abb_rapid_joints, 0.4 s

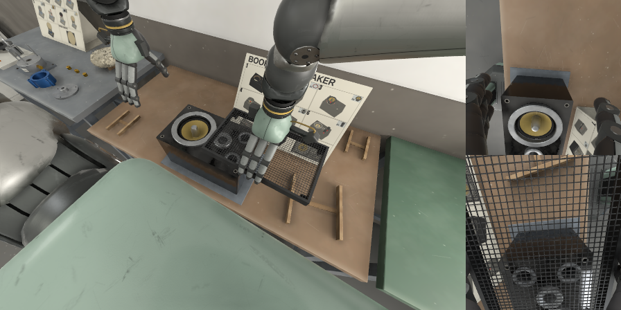R joints 126 -2 -101 108 -66 30 21, 373 97 208, 0 0 -100, -100 -3 -1, 126, tips 0 -96 131, 23 94 134, 0 94 134, -23 94 134. L joints 8 132 -10 118 -69 37 -59, 362 494 263, -1 0 -100, 100 6 -1, 126, tips 0 76 145, 23 -74 147, 0 -74 147, -23 -74 146. Torso joints 658. Base. Camera 112 39 590, 45 27 -85, 52 -85 0
T_ROB_R: MoveAbsJ [125.8,-2.2,-101.0,107.5,-66.3,29.7,21.2], vmax, fine, tool0;
T_ROB_R: g_MoveTo 126.1;
T_ROB_R: Set_thumb [0.0,-96.2,130.5];
T_ROB_R: Set_index [23.0,94.2,133.9];
T_ROB_R: Set_middle [0.0,94.0,134.0];
T_ROB_R: Set_ring [-23.0,93.6,134.1];
T_ROB_L: MoveAbsJ [7.8,132.2,-9.6,117.5,-68.8,36.8,-58.7], vmax, fine, tool0;
T_ROB_L: g_MoveTo 126.1;
T_ROB_L: Set_thumb [0.0,76.2,144.7];
T_ROB_L: Set_index [23.0,-73.9,147.0];
T_ROB_L: Set_middle [0.0,-74.4,146.8];
T_ROB_L: Set_ring [-23.0,-74.1,146.4];
Set_torso [657.9];
Set_base [0.0,0.0,0.0];

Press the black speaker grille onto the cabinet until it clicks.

T_ROB_R: MoveAbsJ [125.8,-2.7,-100.9,107.0,-66.4,29.9,21.1], vmax, fine, tool0;
T_ROB_R: Set_thumb [0.0,-79.0,140.6];
T_ROB_R: Set_index [23.0,85.2,139.8];
T_ROB_R: Set_middle [0.0,83.9,139.8];
T_ROB_R: Set_ring [-23.0,82.3,140.5];
T_ROB_L: MoveAbsJ [7.8,132.0,-10.1,117.1,-68.8,36.7,-59.3], vmax, fine, tool0;
T_ROB_L: Set_thumb [0.0,76.1,144.7];
T_ROB_L: Set_index [23.0,-74.5,147.0];
T_ROB_L: Set_middle [0.0,-74.3,146.9];
T_ROB_L: Set_ring [-23.0,-74.2,146.2];
Set_base [0.0,8.2,0.1];
